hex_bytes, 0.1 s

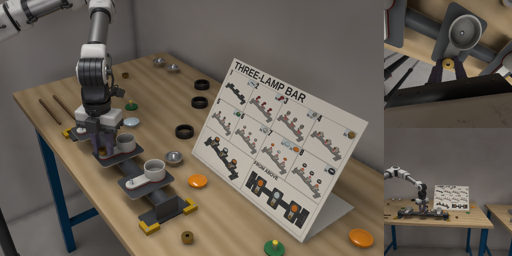R -239 630 879, -1 100 0, 96 1 -29, 27. Base. Camera 711, 0 54 84, 100 1 0

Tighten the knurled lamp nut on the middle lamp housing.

800800800800800800FFF800800800
